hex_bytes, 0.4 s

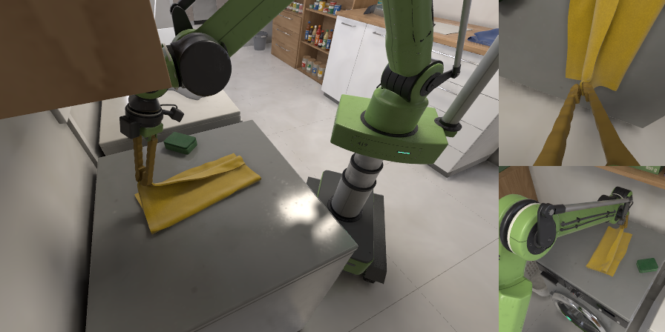R -263 398 381, -29 95 -12, 82 18 -54, 2. Camera 496, -1 69 72, 100 1 0

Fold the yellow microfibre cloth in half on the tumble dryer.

8556CF9EF651A05684FFF
